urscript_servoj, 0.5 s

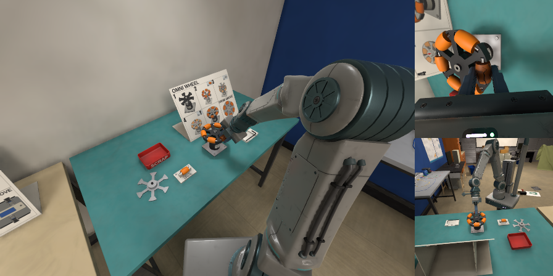R joints 30 15 31 120 27 27 -155, 550 51 114, 38 32 -87, -65 -57 -50, 26. Torso joints 465. Base. Head -2 43. Camera 7 147 622, 73 -2 -68, -3 -100 0
servoj([0.5294, 0.2560, 0.5431, 2.0911, 0.4702, 0.4715, -2.6985])
rq_move(194)
set_torso([0.465])
set_base([0.000, 0.000, 0.0000])
set_head([-0.0332, 0.7505])

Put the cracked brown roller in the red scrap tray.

servoj([0.4150, 0.1709, 0.5417, 2.0286, 0.3802, 0.5556, -2.4709])
rq_move(255)
set_head([-0.0347, 0.7502])
